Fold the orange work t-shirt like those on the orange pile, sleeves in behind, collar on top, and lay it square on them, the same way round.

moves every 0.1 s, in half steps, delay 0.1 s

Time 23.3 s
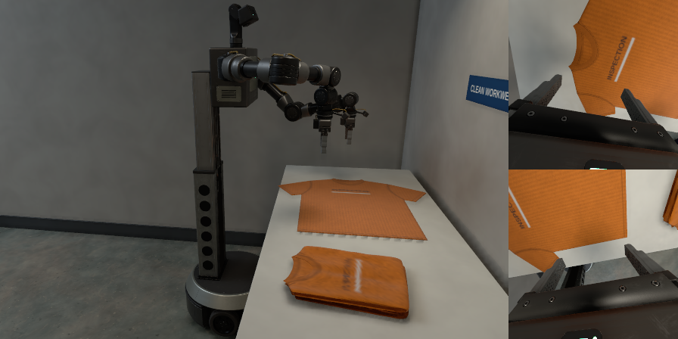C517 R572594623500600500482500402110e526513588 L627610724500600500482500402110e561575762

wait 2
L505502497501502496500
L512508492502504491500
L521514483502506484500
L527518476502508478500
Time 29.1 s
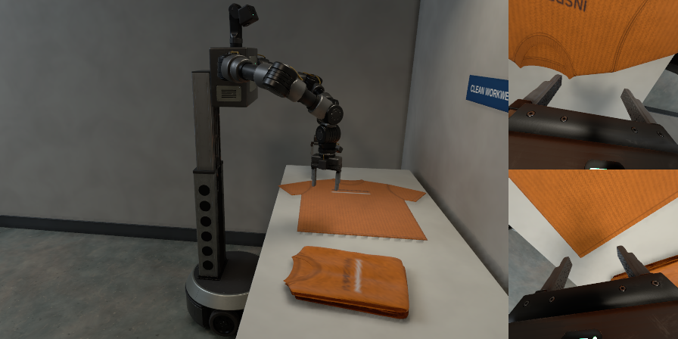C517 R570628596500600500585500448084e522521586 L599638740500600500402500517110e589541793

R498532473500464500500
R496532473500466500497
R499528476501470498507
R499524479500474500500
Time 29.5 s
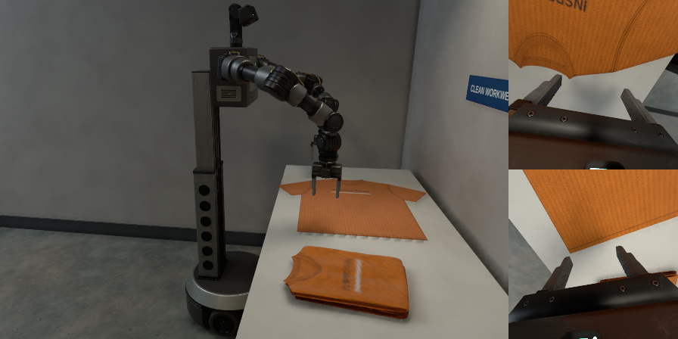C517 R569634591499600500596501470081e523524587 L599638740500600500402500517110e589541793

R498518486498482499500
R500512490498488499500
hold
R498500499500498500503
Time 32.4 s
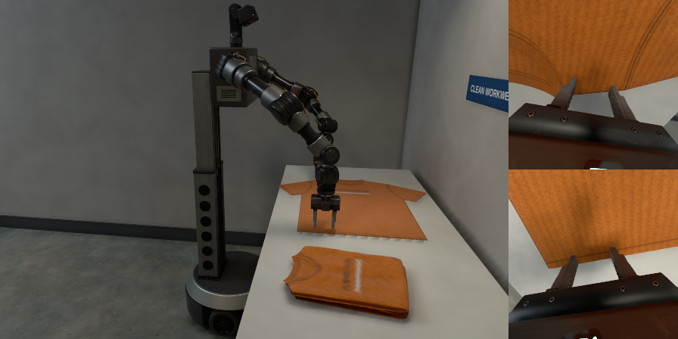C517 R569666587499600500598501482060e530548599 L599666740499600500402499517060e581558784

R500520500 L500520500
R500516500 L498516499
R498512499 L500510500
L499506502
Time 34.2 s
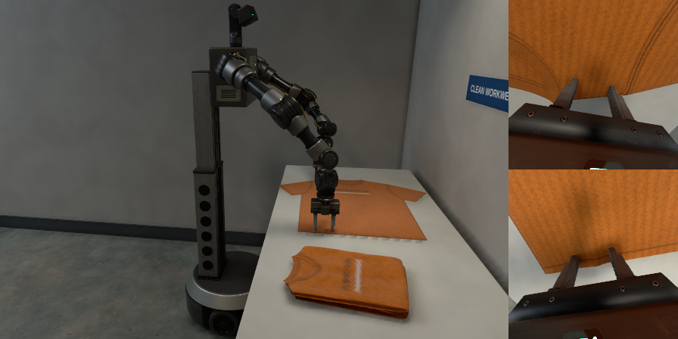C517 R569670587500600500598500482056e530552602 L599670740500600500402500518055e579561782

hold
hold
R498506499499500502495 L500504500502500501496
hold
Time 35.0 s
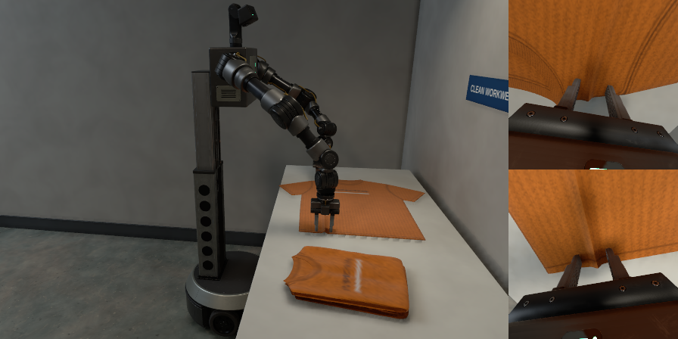C517 R569670587500600500598500482046e531552602 L599670740500600500402500518047e579561782

hold
hold
R500506500500498500495 L502504501502500501495
hold
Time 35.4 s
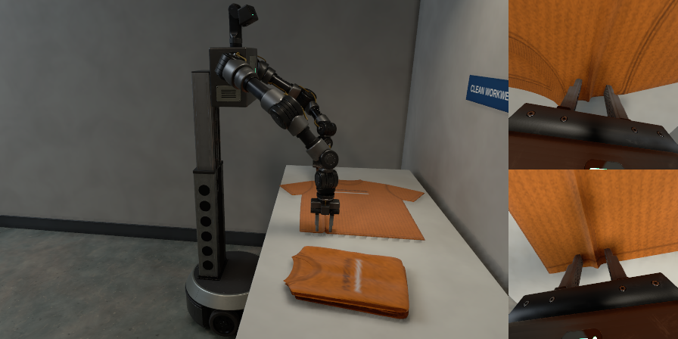C517 R569670587500600500598500482042e530552602 L599670740501600500402501518042e579561783

hold
L499504502500500500500
R500506500502500501495 L499504502500500500495
hold
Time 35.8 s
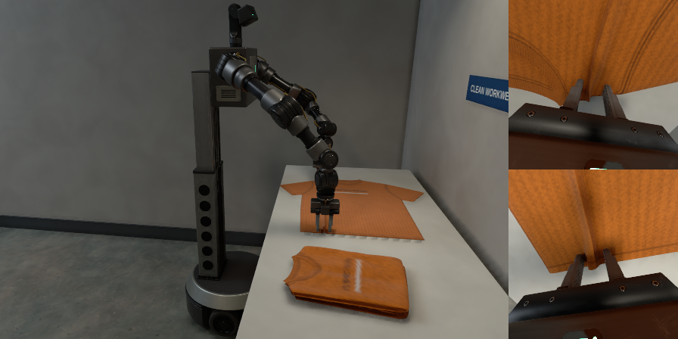C517 R569670587500600500598500482037e530552602 L599670740500600500402500518037e579561782

L502504501
hold
R497506500500500500495 L502504501500500500495
hold
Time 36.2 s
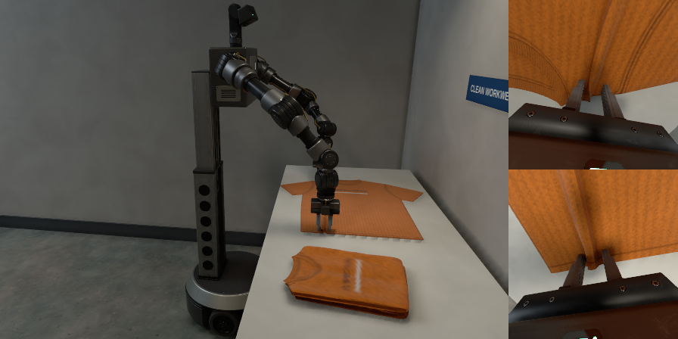C517 R569670587500600500598500482028e531552602 L599670740500600500402501518028e579561783

hold
hold
R500506500500500500495 L499504502502500501495
hold
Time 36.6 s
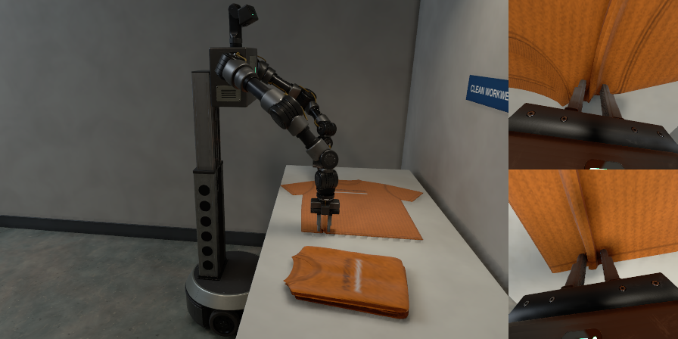C517 R569670587500600500598500482023e530552602 L599670740501600500402501518023e579561783

hold
hold
R500506500500500500495 L502504501500500500495
hold
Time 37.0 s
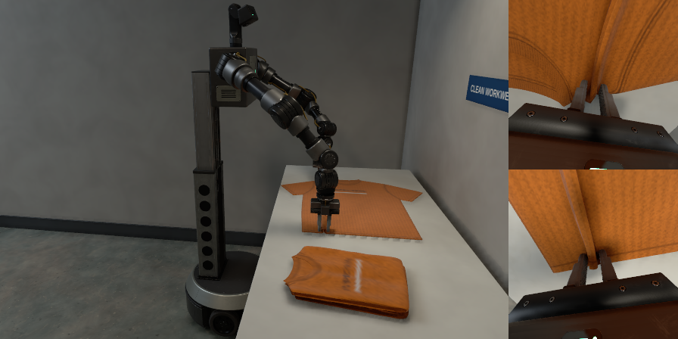C517 R569670587500600500598500482019e530552602 L599670740500600500402500518018e579561783

hold
hold
R500506500502500501494 L500504500502500501496
hold
hold
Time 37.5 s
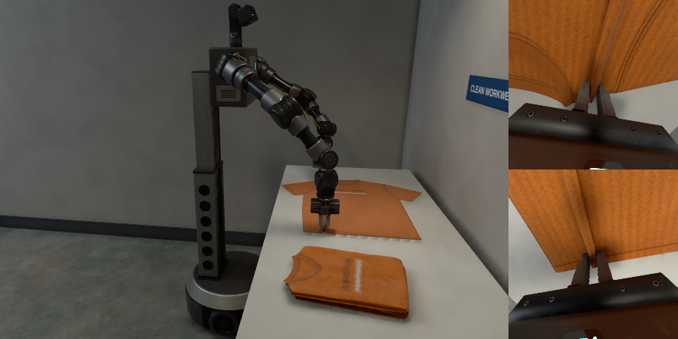C517 R569670587500600500598500482014e530552602 L599670740500600500402500518015e579561783

hold
R498506499500500500496 L499504502500500500495
hold
hold
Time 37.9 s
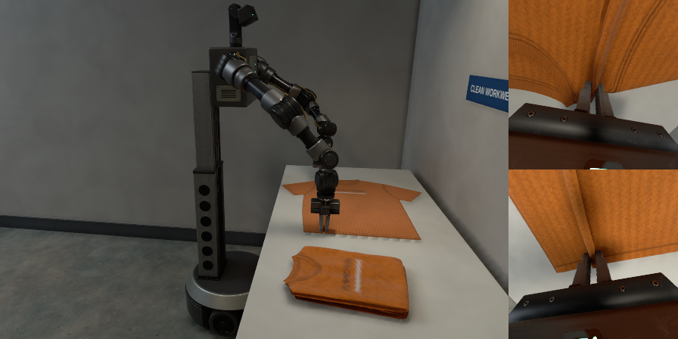C517 R569670587500600500598500482011e530552602 L599670740500600500402500518010e579561782

hold
R498506499499500502496 L500504503502500501497
hold
hold
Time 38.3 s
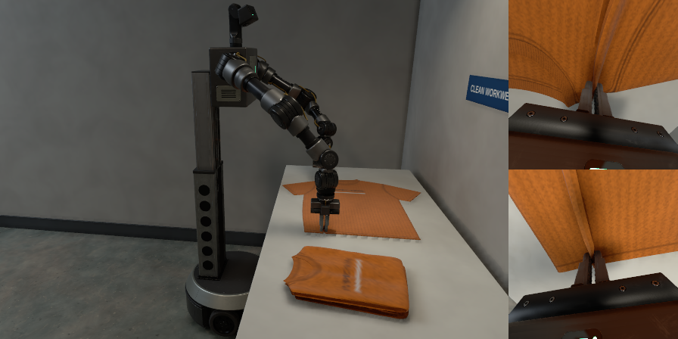C517 R569669587500600500598500482007e530552602 L599670740500600500402500518006e579561783

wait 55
R500502500 L502502501
R500500500 L502498501
R500492500 L502492501
R498484499 L500484503
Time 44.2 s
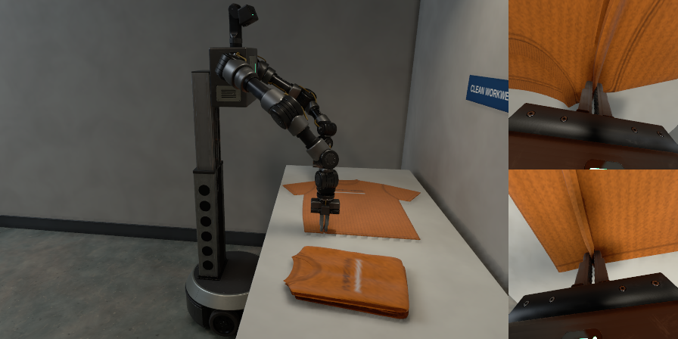C517 R569669587500600500598500482006e531552602 L599669739500600500402500518006e579561782

R498476499 L500476503e513480513
R498470499 L499470502e514476514
R500462500 L499464502e516474515
R500458500e495460478 L500460503
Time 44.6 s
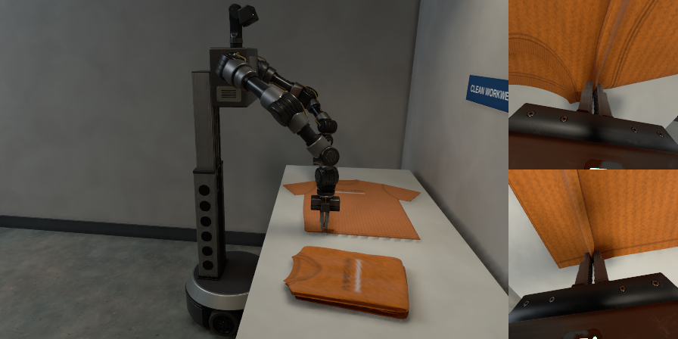C517 R569665587500600500598500482006e529548599 L599665740500600500402500518006e581558784

R500456500e495458478 L502456501
R500454500e493460479 L500452500
R500450500501500498500e489462476 L500450500
R500448497500500497500e484458475 L500448503498500499500
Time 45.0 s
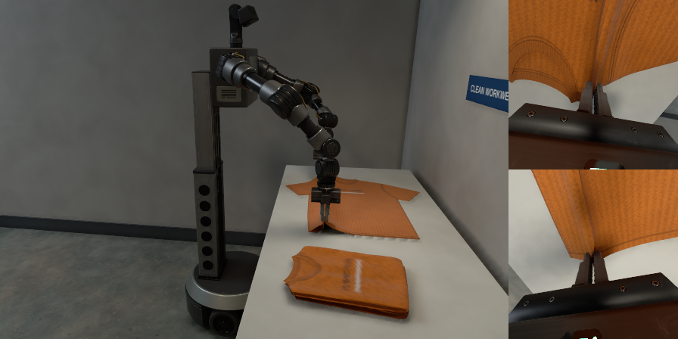C517 R569657587500600500598500482006e528540594 L599657740500600500402500518006e584553788

R501446498 L502448501498500496500
R501446498498500496500 L502446501499500494500
R503446500499500494500 L502448501499500494500
R501448498499500492500 L502448501499500494500
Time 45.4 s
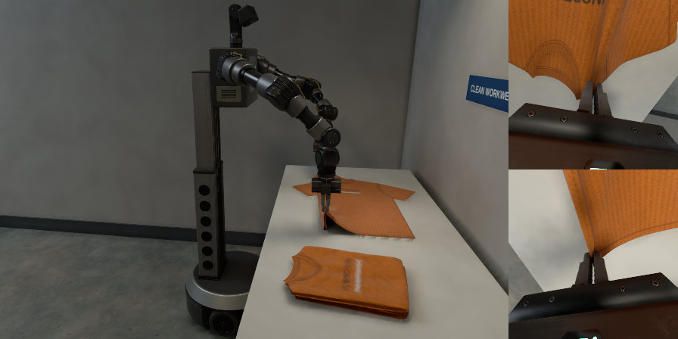C517 R569646587502600499598498482006e524532589 L599646740503600499402503518006e587547792

R501448498499500492500 L503446502499500492500
R501446498499500492500 L502446501499500492500
R503446500500500490500 L502448501499500489500
R500446500499500489500 L502448501497500490500
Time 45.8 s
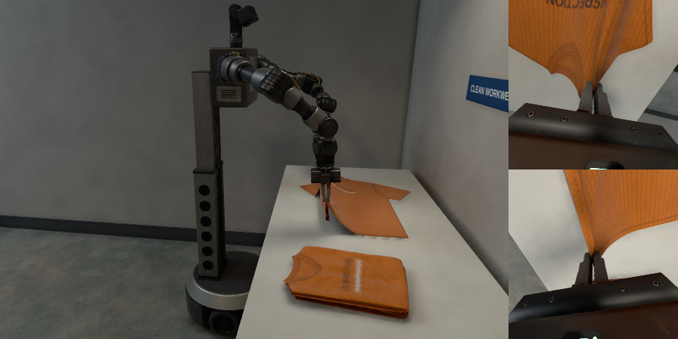C517 R569636586508600498598492482006e518525584 L600636740508600498402508518006e589541796

R500448500497500490500 L502448501499500492500
R501448498499500492500 L502446501499500492500e509460505
R501448498499500492500 L502446501499500492500e511448499
R500448500498500493500 L502446501499500492500e511440496
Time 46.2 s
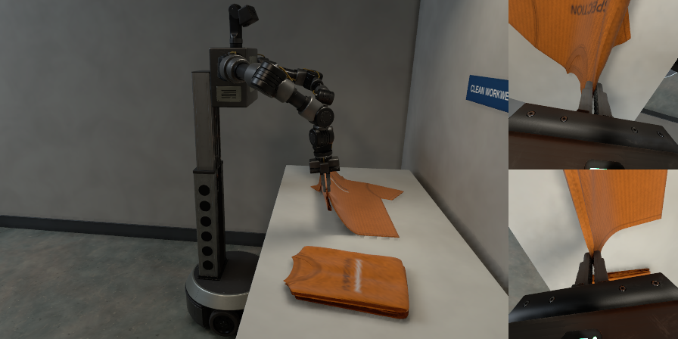C517 R570625586515599497597485482006e511519580 L600625740514599497403515518006e591534798

R500446500499500494500 L500448500499500494500e511434493
R500444500499500494500 L500446500499500494500e507436491
R500448500499500494500 L499448502499500494500e505444497
R499446502499500494500 L499446502499500494500e503452500
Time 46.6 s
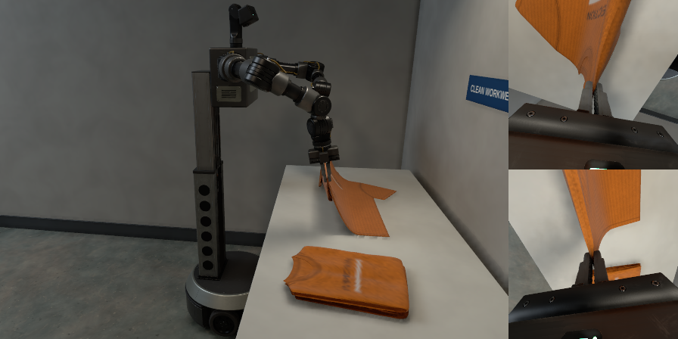C517 R570615586519598497597481483006e505515578 L600615740519598496404520518006e593522797

R499446502499500494500 L499448502499500494500e502446497
R498446499499500494500 L499446502499500494500e501438493
R497448500499500494500 L497446500499500494500e499442492
R497448500499500494500 L497446500499500494500e497448498
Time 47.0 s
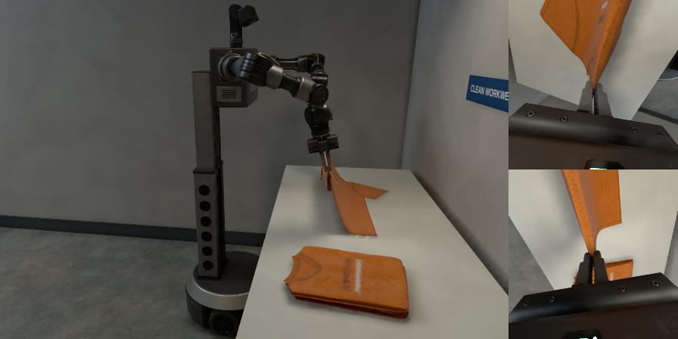C517 R570604586523597496596476483006e499511576 L600604740523597495404524517006e593511797

R499446502499500494500e480480497 L497448500e495444496
R499446502498500496500 L496448502501500496500e493440492
R499444502498500496500 L497444500501500496500e492440494
R497448500498500496500 L496448502501500496500e493452499
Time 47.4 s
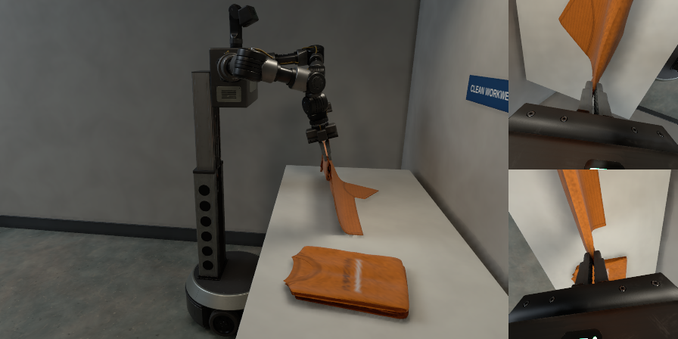C517 R569594586527596495595473483006e495507576 L600594740527596495405527517006e593500796

R496448499 L497446500498500496500e490454503
R497448500500500497500 L497446500498500496500e486442499
R497446500501500496500 L499446502500500497500e482434496
R496446502499500494500 L499448502501500496500e482440496
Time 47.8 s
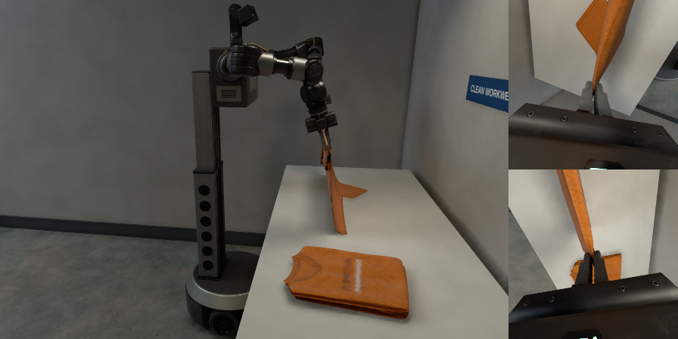C517 R569583586529595495594470483006e491504575 L599583740530595494406530517006e591489796

R497446500 L496446502
R496448502500500497500 L493448502500500497500
R496446502500500497500 L496446502500500497500
R493448502 L496448502500500497500
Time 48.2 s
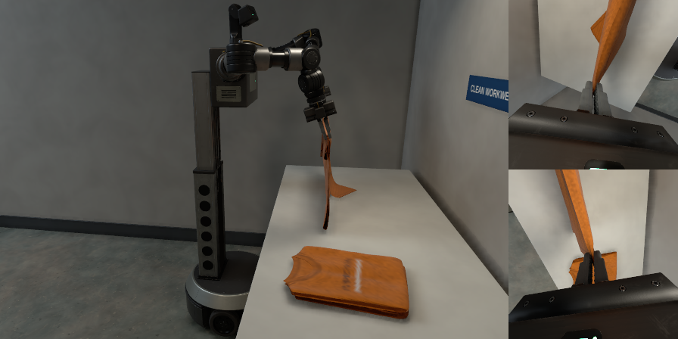C517 R568572587533594495593467483006e487502575 L598572740532595494407533517006e587477797

R494448501498500499500 L493448502500500497500
R494448501500500497500 L493448502500500497500e479456507
R493450502500500497500e490476503 L493450502500500497500e473446502
R493450502500500497500e489472504 L493450502500500497500e467440500
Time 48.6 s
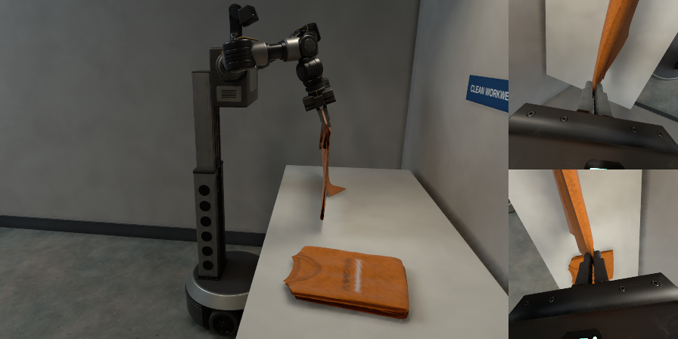C517 R567563587534594494592466483006e486500575 L598563741534594494408534517006e584472798

R492452501e489470504 L492452501500500497500e470448502
R492456501498500499500e492474504 L493454502
R494458501e492474504 L493460502
R496462502500500497500e492480504 L495464503501500498500
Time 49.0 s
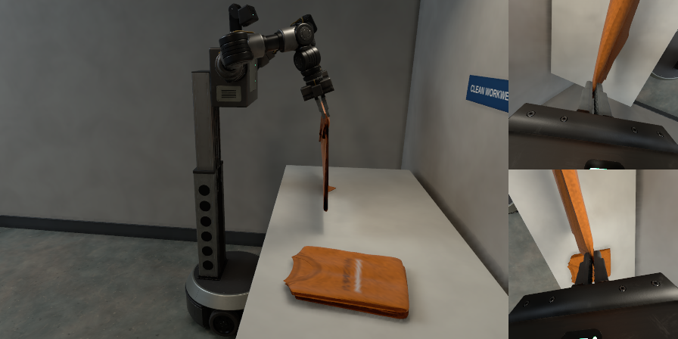C517 R565553587535593494592464483006e484495575 L596553741535593493408536517006e578461799

R496464502 L496466502
R494470501 L494468501
R494472501 L494472501498500499500
R494476501e495482503 L496476502
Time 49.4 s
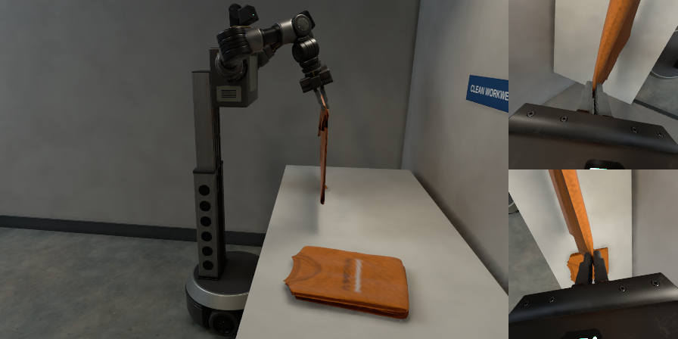C517 R565546587536593494591463484006e483491576 L595546741536593494409537517006e575457801

R497480500e492480504 L498480503
R499484502498500499500e495484503 L498484503
R499488502e498490503 L499490502
R499492502 L498494499
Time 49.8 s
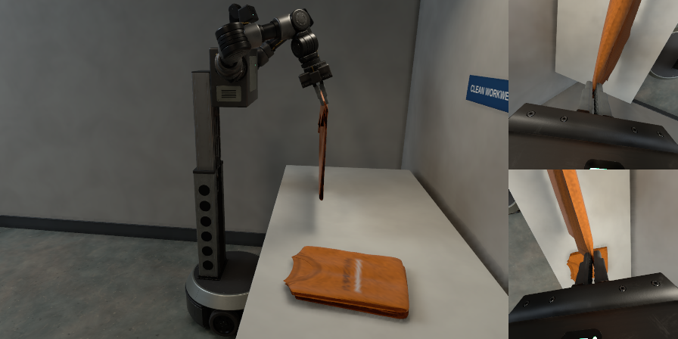C517 R564542587537593494591463484006e482488577 L594542741536593493409537517006e573455802

L498496499
hold
hold
hold
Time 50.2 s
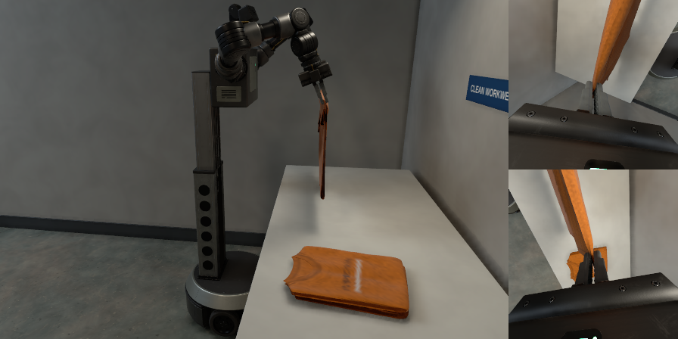C517 R564542588537593493591463484006e481488577 L594542741536593493409537517006e573454802

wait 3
R498496499 L499498502
R497494500 L499494502
R497488500 L499488502
R497484500e498488503 L497484500
R497484500e496482505 L497486500
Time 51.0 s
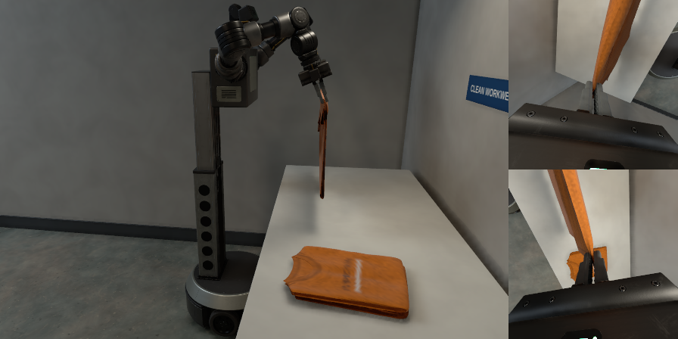C517 R563541587537593493591463484006e481487577 L594541741536593493409537517006e573454803

R500488500 L499488502
R510496500 L510494500
R522502497 L522500497501498498500
R529508495 L531510496
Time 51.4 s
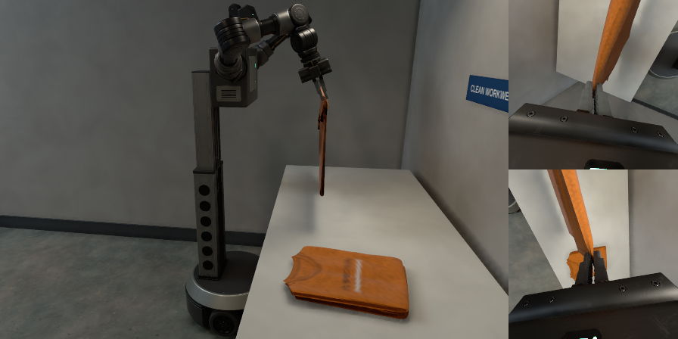C517 R564538587537593493591462484006e481485578 L594538741536593493409537517006e572453803

R529512495 L531514496
R527518496 L528518497
R525522497 L525524497
R524526496 L522528497
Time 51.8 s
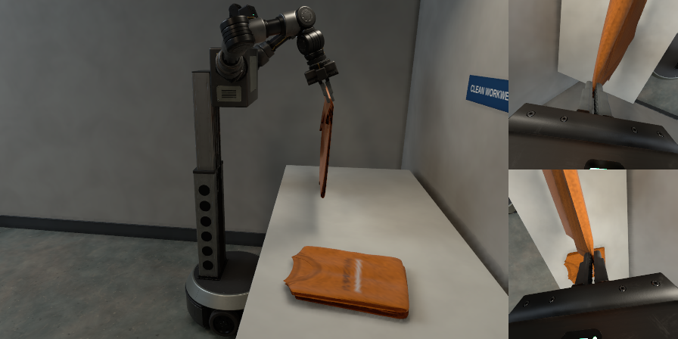C517 R570541586537593493591463484006e486483579 L600541740537593494409537516006e574455802

R527528496 L525528497
R528528497 L528528497
R529528495 L531528496e512518494
R528528497 L528528497
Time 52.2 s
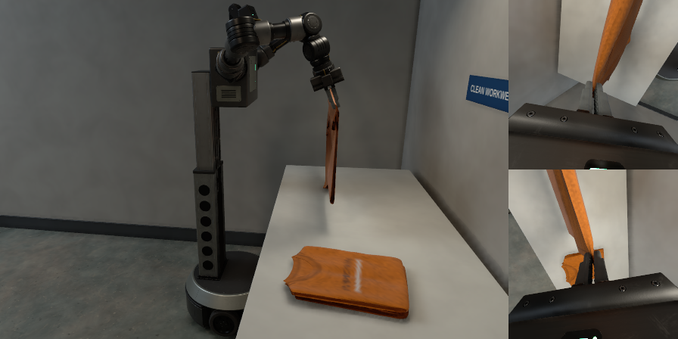C517 R575546585537593493591463484006e490484579 L605546739537593494409537516006e578460800

R527526496 L528526497
R527526496 L527526496
R527526496 L527528496
R528526497e524516501 L528528497498500499500
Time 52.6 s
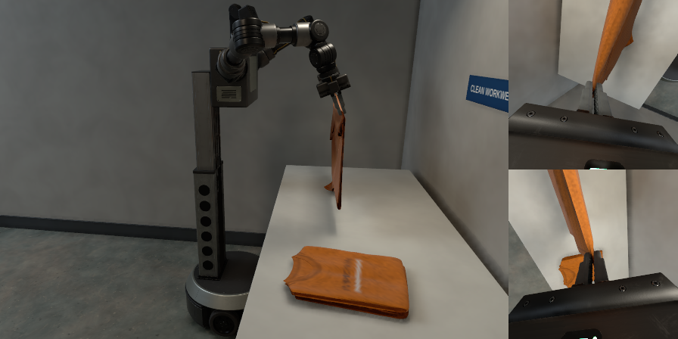C517 R580552584537593493591463484006e495485580 L611552738537593494409537516006e580464798

R529526495e526522500 L528528497
R529528495500500497500e526524500 L528526497
R528528497e526518503 L528526497
R527528496 L528526497500500497500
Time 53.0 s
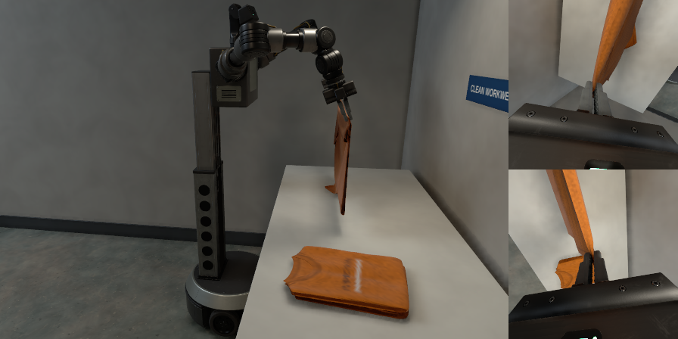C517 R586558583537593493591462484006e500488580 L617558737537593493409538516006e583469797

R527526496 L528528497
R527526496 L528528497
R528526497 L528528497
R528528497500500497500 L528526497
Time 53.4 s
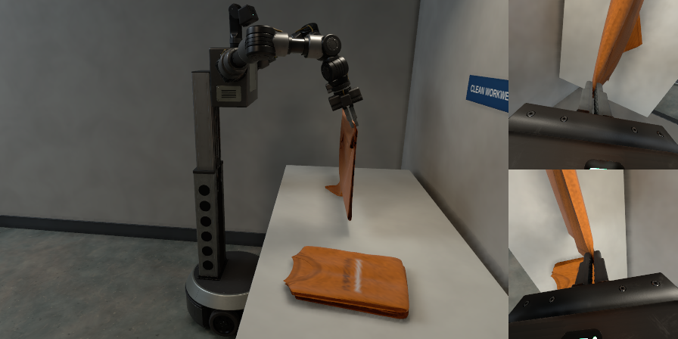C517 R592563582538592493591462484006e505490581 L622563736538592493409538516006e585474796

R529528495 L528528497500500497500
R527526496 L527526496
R527526496 L527528496
R528526497 L528526497
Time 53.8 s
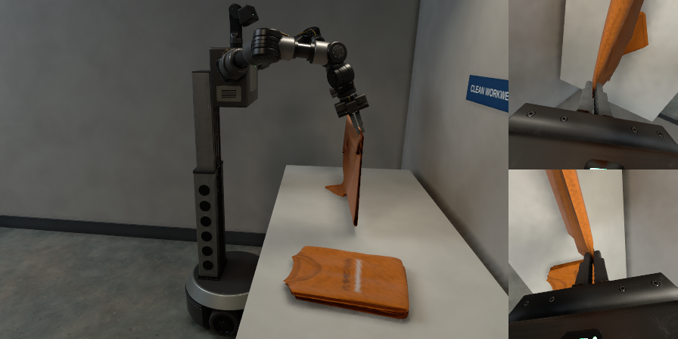C517 R597569581539592493591461484006e511493582 L628569735539592493409539516006e587479794

R528528497498500499500 L530528498
R529526495 L528528497500500497500
R527528496 L528528497e506520487
R527526496500502497500 L527526496e505518484
